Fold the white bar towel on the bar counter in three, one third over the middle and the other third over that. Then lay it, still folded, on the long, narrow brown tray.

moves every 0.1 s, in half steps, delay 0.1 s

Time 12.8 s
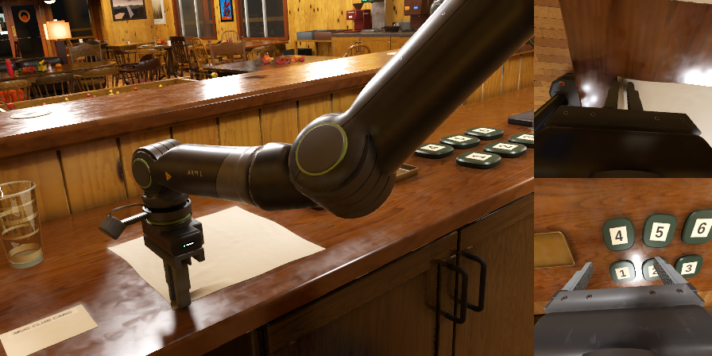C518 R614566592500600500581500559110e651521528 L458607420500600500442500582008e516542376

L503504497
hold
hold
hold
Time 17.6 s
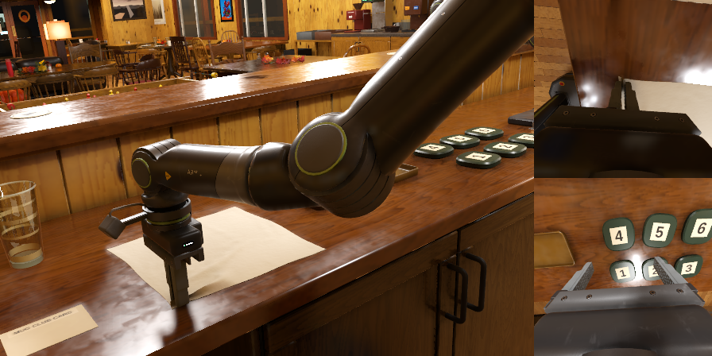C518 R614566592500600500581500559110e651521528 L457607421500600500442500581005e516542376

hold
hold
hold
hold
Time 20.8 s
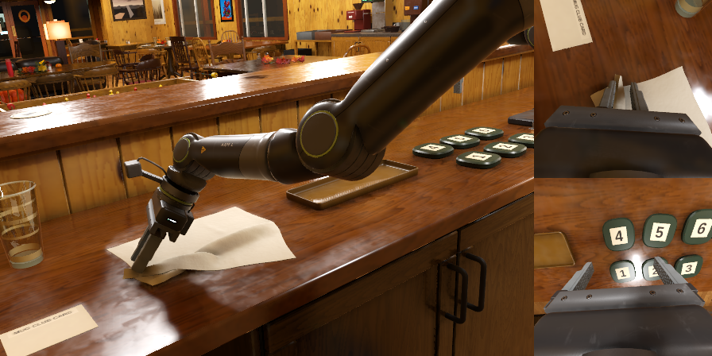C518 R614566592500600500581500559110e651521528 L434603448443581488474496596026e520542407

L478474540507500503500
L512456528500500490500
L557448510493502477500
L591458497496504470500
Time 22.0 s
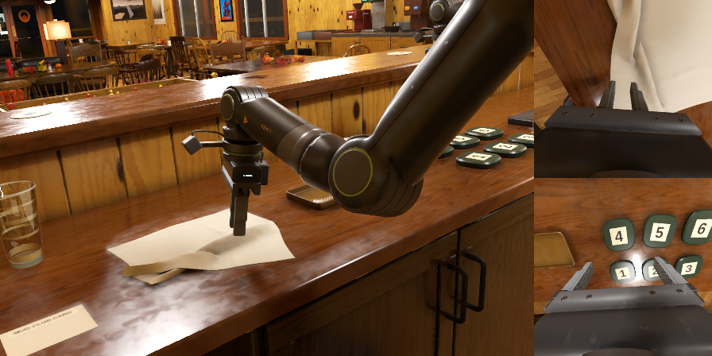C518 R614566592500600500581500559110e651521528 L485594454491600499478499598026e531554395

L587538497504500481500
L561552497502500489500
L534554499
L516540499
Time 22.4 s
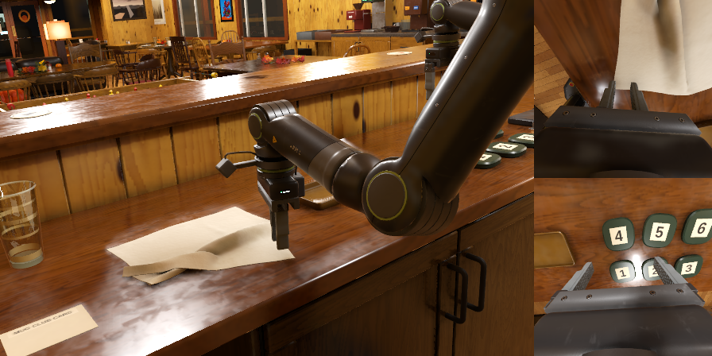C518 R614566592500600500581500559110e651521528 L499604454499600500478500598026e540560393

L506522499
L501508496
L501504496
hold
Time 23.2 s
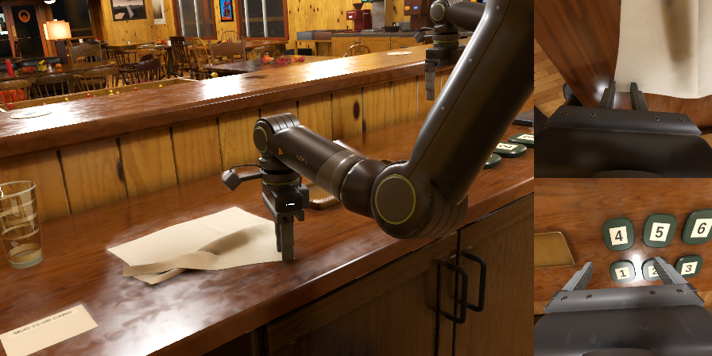C518 R614566592500600500581500559110e651521528 L499607454500600500478500598021e541560394

L500504500500500500490
L500504500500500500492
L500504502500500500492
L500504502500500500492
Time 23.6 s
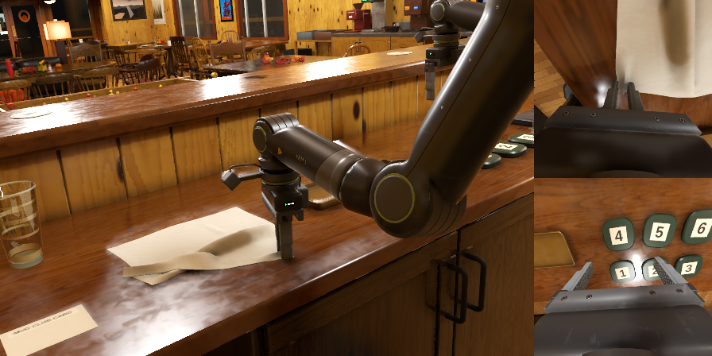C518 R614566592500600500581500559110e651521528 L499607455500600500478500598007e541560395

L500504500500500500495
hold
L502502498
L501488496500496500500
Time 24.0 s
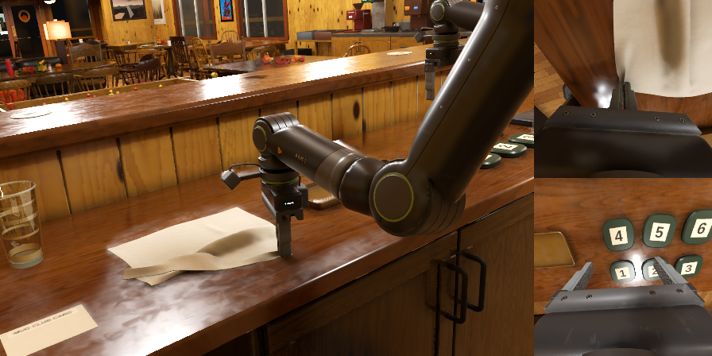C518 R614566592500600500581500559110e651521528 L499606455500600500478500598002e541560395

L502470498500492500500
L499450506500488500500
L496436519500484500500
L493438534500484500500
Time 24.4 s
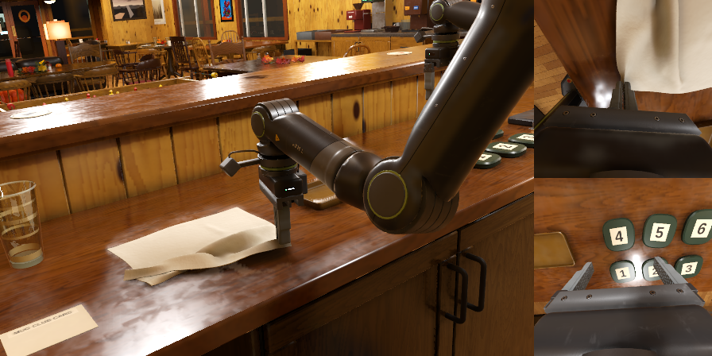C518 R614566592500600500581500559110e651521528 L499597457500600500470500595002e538558397

L492446547500484500500
L490460557500482500500
L487472564500482500500
L488490566502482500500
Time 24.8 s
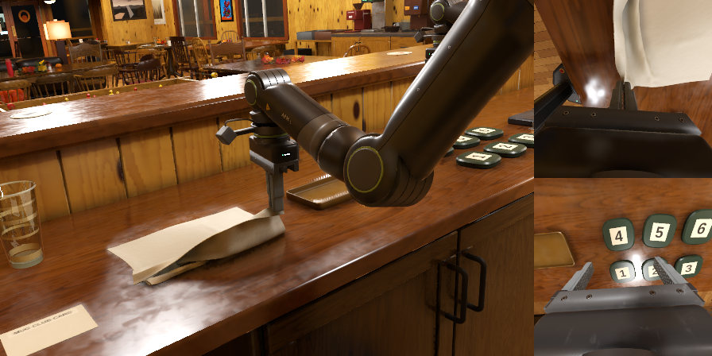C518 R614566592500600500581500559110e651521528 L496588470500600499458501591002e534553410

L488504568502482502500
L487520562500482502500
L490534555500482502500
L491550543502484502500
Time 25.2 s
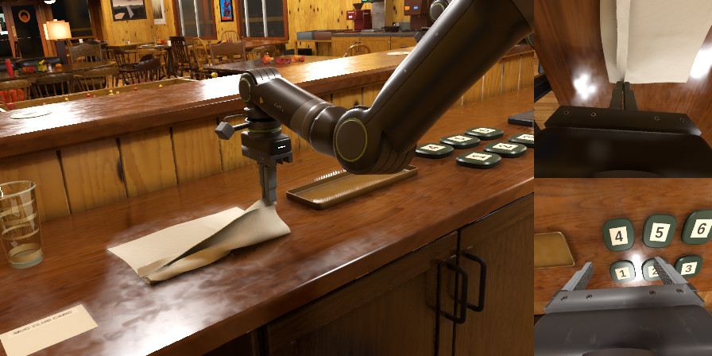C518 R614566592500600500581500559110e651521528 L493593484500600499445501584002e534546423

L495558532502486500500
L496550517
L499534506502498502500
L502516500
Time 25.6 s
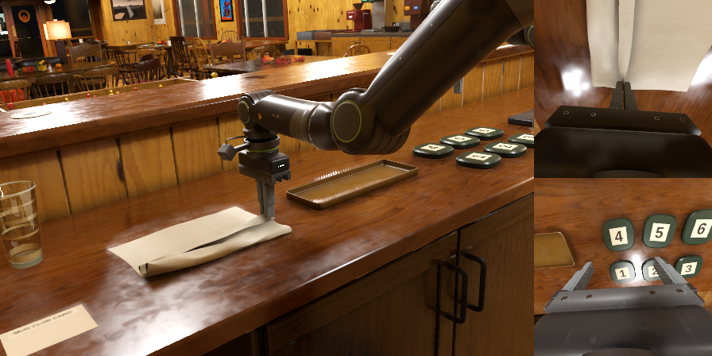C518 R614566592500600500581500559110e651521528 L492603489500600500440500580002e534543428

L501504496
hold
hold
hold
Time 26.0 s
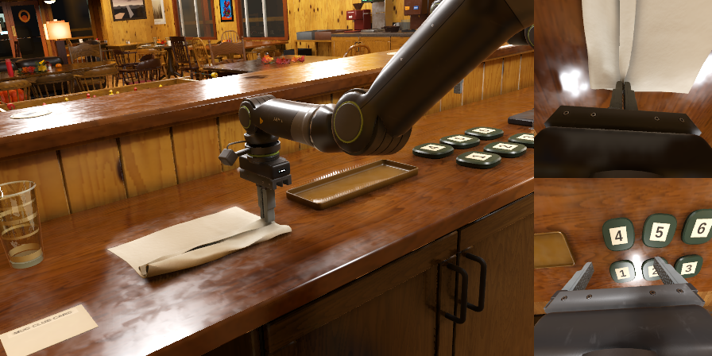C518 R614566592500600500581500559110e651521528 L492604489500600500440500580002e534543428

hold
hold
L501500496
hold
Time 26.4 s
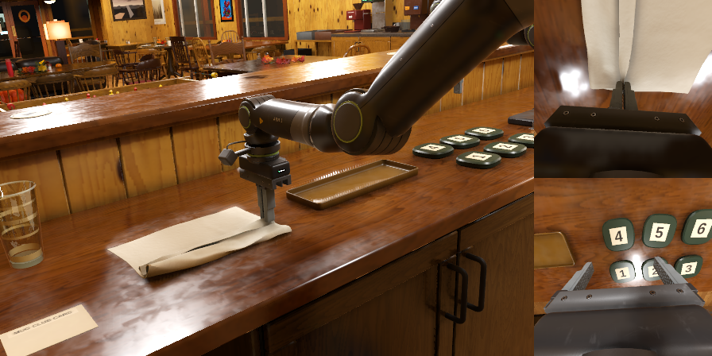C518 R614566592500600500581500559110e651521528 L492604489500600500440500580002e534543428

hold
hold
hold
hold
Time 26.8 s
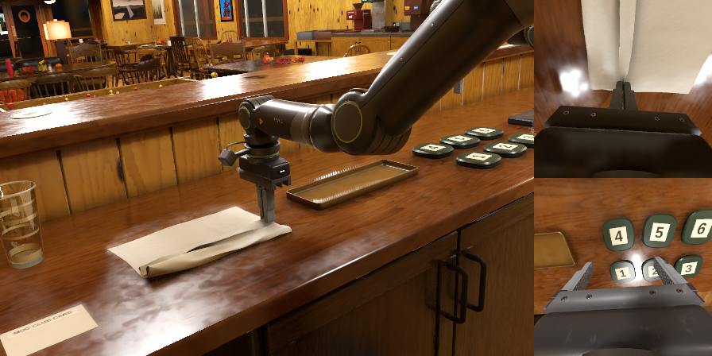C518 R614566592500600500581500559110e651521528 L492604489500600500440500580002e534543428

L502496498500498500524
hold
L502498498500500500500
hold
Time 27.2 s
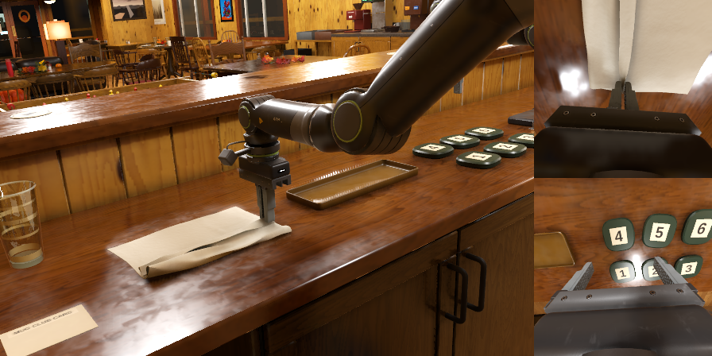C518 R614566592500600500581500559110e651521528 L492604489500600500440500580019e534543428

hold
hold
L500498498
L493498508505500503500
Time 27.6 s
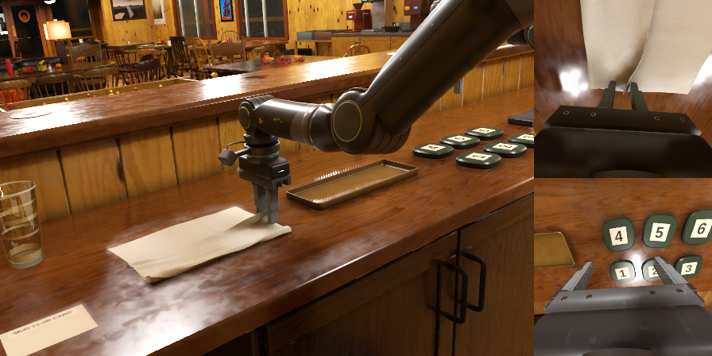C518 R614566592500600500581500559110e651521528 L492604490500600500440500580026e534542428

L484498520510500506500
L474490532512500508500
L471476537508504507500
L478456523496512501500
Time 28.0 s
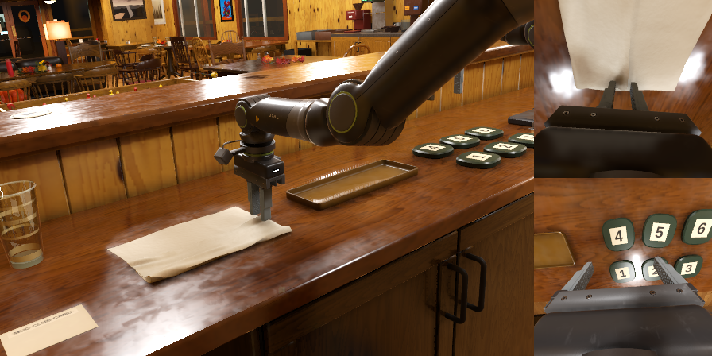C518 R614566592500600500581500559110e651521528 L487602496495600507441492580026e532537433

L488446509487524499500
L492460500491538504500
L493478497498548509500
L493488497501552512500
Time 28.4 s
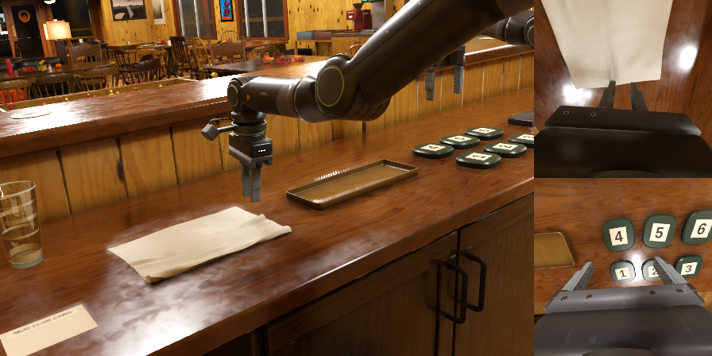C518 R614566592500600500581500559110e651521528 L484595498494600502464496593026e530532436

L491486498501552514500
L492486500503552514500
L492488500503548512500
L494490499502538510500
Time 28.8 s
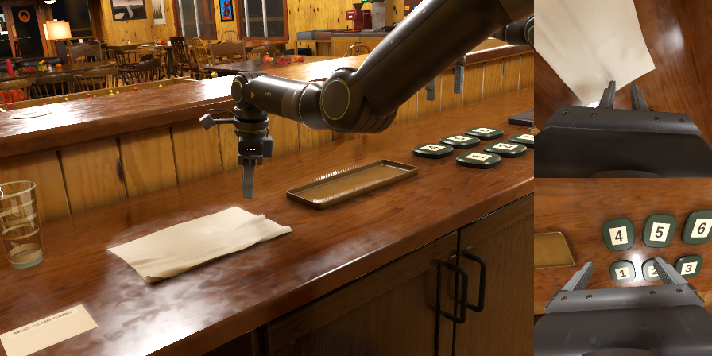C518 R614566592500600500581500559110e651521528 L482592499486599508503493600026e531536433

L496494499501526506500
L498496498501512504500
hold
L503498497500500500500
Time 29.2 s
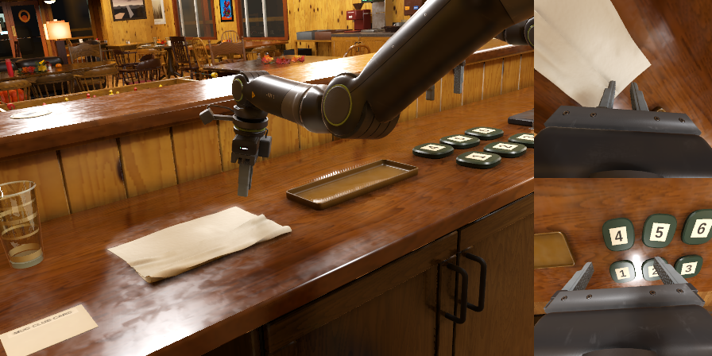C518 R614566592500600500581500559110e651521528 L481591499484598510515492599026e531538432

hold
hold
R501502496 L501496496
R501510496e490502502 Le496500509
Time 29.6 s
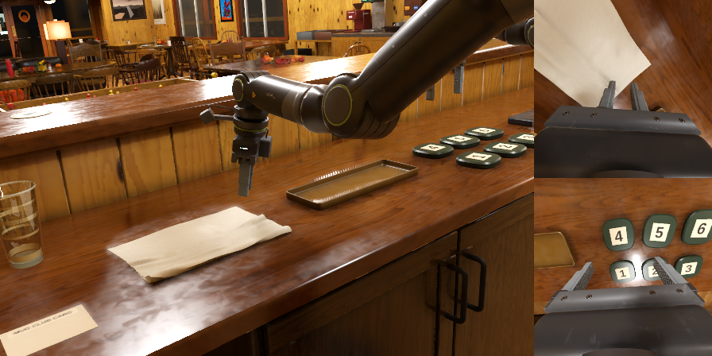C518 R614567592500600500581500559110e651521528 L481591499484598510515492599026e531537432

R501516496e493512504 Le493510508
R501522496e493518504 Le493516508
R501526496e493520504 L502494498e492518508
R503532495e493526504 Le492520508
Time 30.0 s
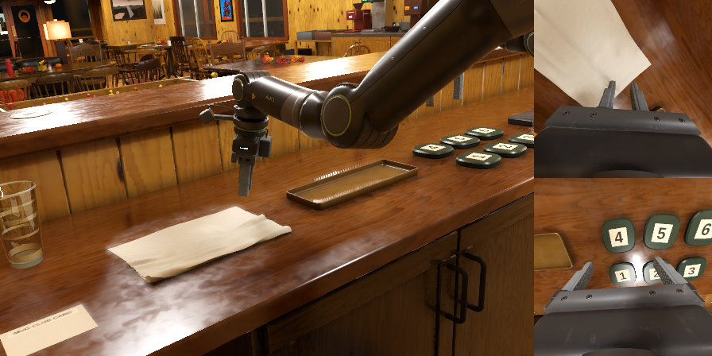C518 R614572592500600500581500559110e651527528 L481591499484598510515492599026e530543432

R503534495e492528502 Le492522510
R501536496e490528502 Le492522510
R501538496e490528502 Le490522510
R501536496e490528502 Le490522510
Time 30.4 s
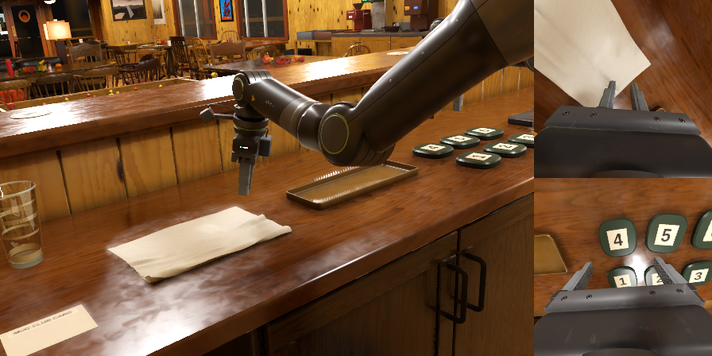C518 R614581592500600500581500559110e651535528 L481591499484598510515492599026e529550432

R501534496e491528504 L502500498e490522510
R502530498e491528504 Le490522510
R502526498e493522504 Le492516510
R501520496e492516502 Le492508510
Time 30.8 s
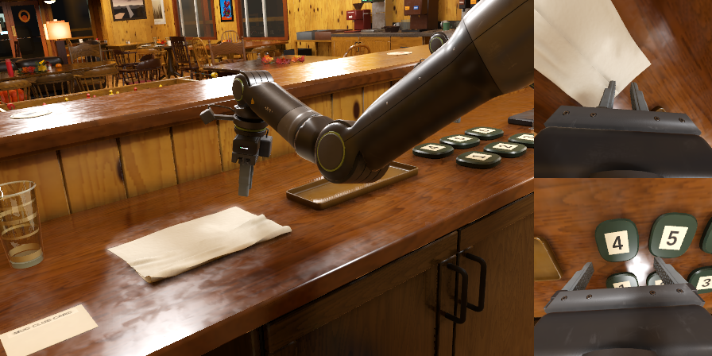C518 R614588592500600500581500559110e651543528 L481591499484598510515492599026e528556433

R501514496e492508502 Le494504510
R503510495e492502502 L501500496
R501502496
hold
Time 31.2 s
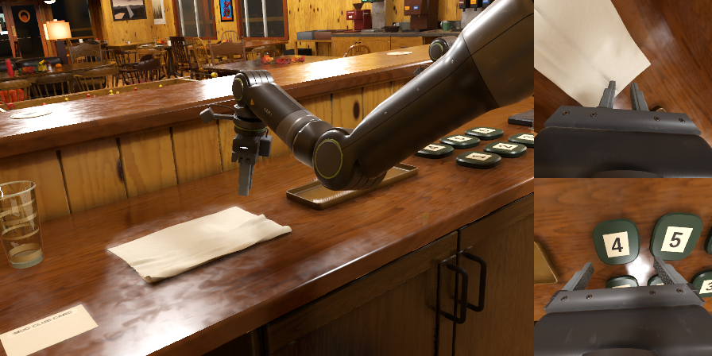C518 R614591592500600500581500559110e651546528 L481591499484598510515492599026e527557433

hold
L497502503501510504500
L494504511502522508500
L490504519503536512500
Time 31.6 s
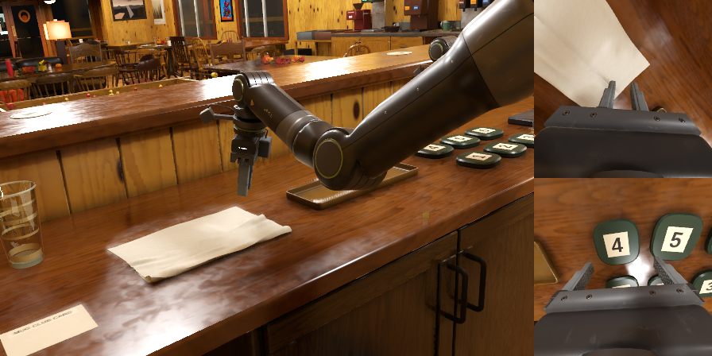C518 R614591592500600500581500559110e651546528 L480592501482598512523492597026e527557433

L485504524503546516500
L483506526506548517500
L486506528506550519500
L485506526506550519500
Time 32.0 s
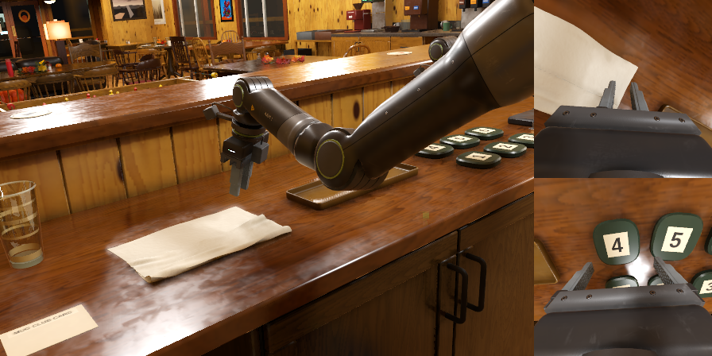C518 R614591592500600500581500559110e651546528 L476593507476594523557495582026e528558433

L486508528504546518500
L484522530503536514500
L484536532504526509500
L487544523503514505500
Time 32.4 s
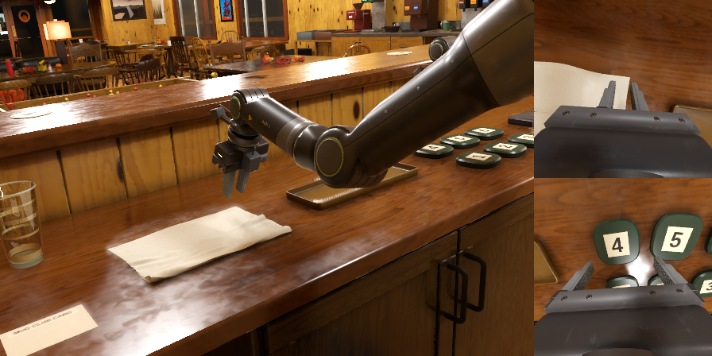C518 R614591592500600500581500559110e651546528 L473599514475591532578500562026e527556435

L491542516
L497532507
L502516500
L503506495
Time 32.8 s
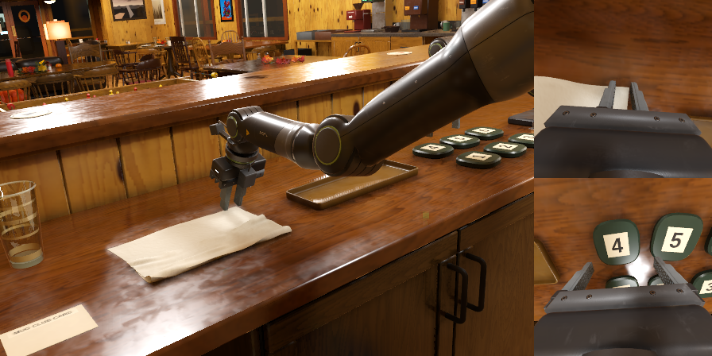C518 R614591592500600500581500559110e651546528 L471606517474591534580500561026e528553438

hold
hold
hold
L503498493
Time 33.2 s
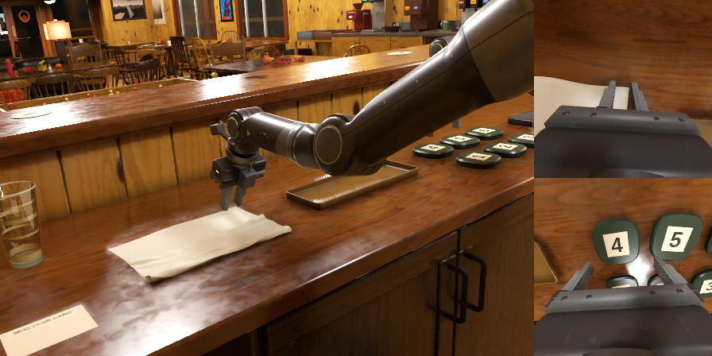C518 R614591592500600500581500559110e651546528 L471606517474590534580500561026e528553438

L502494491
L498494490
L498496490
L500502492
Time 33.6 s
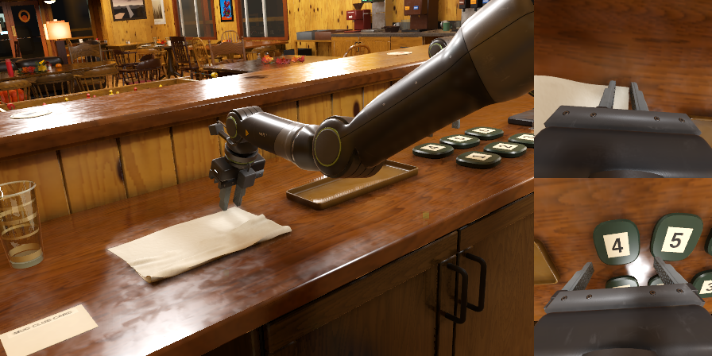C518 R614591592500600500581500559110e651546528 L471605516474591534579500561026e527554437

R503498495 L501508494
hold
hold
L501506496
